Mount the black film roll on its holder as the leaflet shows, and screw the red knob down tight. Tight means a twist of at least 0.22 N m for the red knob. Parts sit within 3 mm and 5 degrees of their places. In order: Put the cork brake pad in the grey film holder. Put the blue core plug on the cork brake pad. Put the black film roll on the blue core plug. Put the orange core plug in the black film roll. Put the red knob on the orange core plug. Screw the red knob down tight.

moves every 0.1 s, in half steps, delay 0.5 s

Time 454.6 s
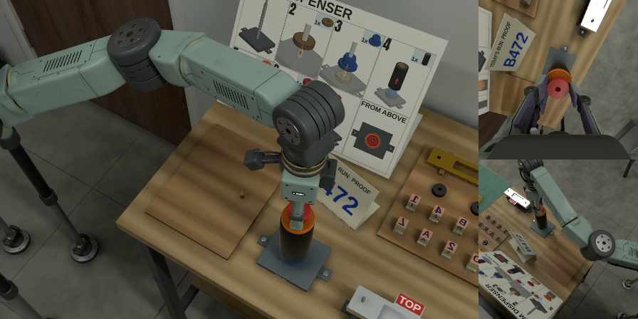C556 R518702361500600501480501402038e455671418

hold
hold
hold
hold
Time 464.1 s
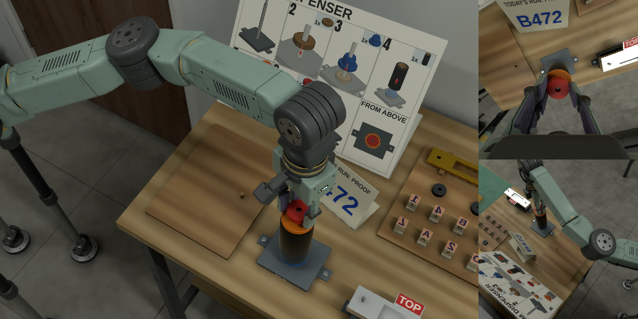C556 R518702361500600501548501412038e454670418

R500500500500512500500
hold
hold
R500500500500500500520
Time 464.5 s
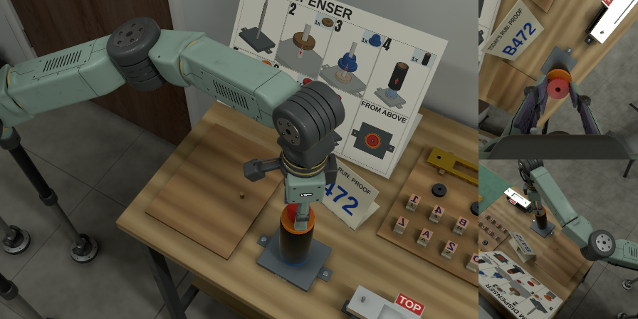C556 R518702361500600501497501400038e454670418

hold
hold
hold
hold
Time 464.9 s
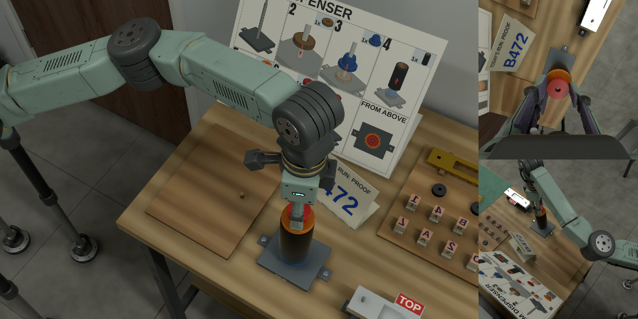C556 R518702361501600501479501402038e455671418

hold
hold
hold
hold
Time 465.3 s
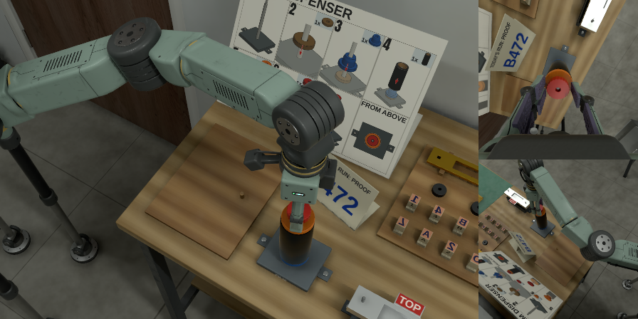C556 R518702361501600501479501402050e455671418

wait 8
R500500500500492500500
R500500500500470500500
R500500500500448500500
R500500500500438500500
R500500500500440500500
R499500502500440500500
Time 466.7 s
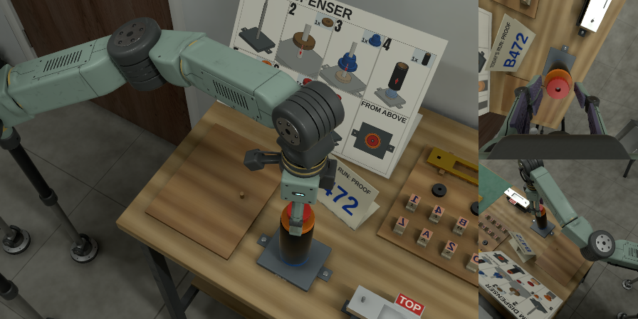C556 R518702361501600501480501402058e455671418

R499500502500438500500
R500500500500440500500
R501500498500440500500
R500500500500440500500
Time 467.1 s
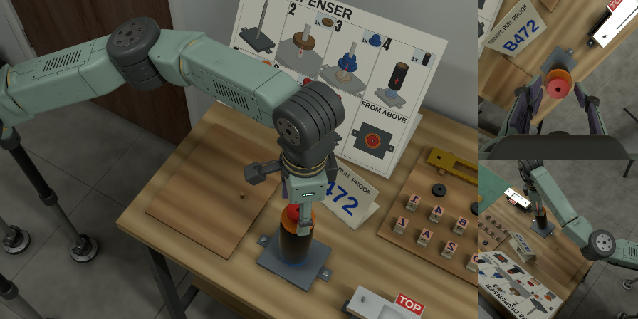C556 R518702361500600501518501402058e454670418

R499500502500440500500
R499500502500438500500
R500500500500440500500
R500500500500442500500
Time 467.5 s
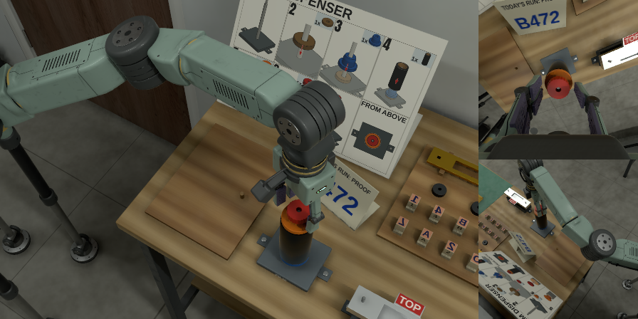C556 R518702361500600501561501420058e454669418

R500500500500440500500
R500500500500438500500
R501500498500438500500
R501500498500440500500
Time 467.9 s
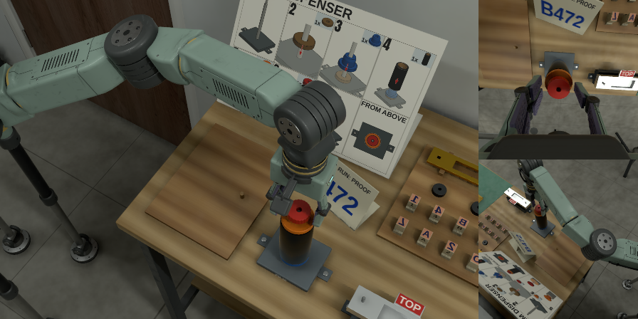C556 R518702361500600501590501456058e454669418

R500500500500440500500
R500500500500440500500
R500500500500440500500
R500500500500440500500
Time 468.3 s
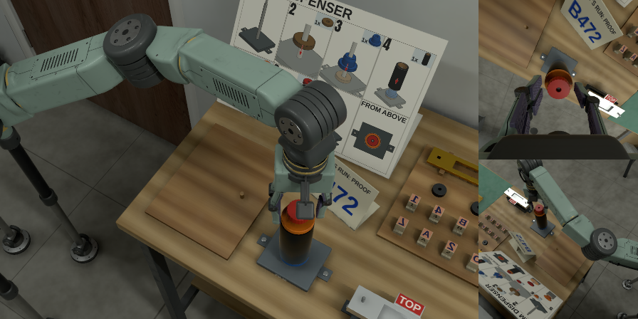C556 R518702361499600501600501501058e454668418

R501500503500438500500
R501500503500438500500
R500500500500440500500
R498500499500442500500
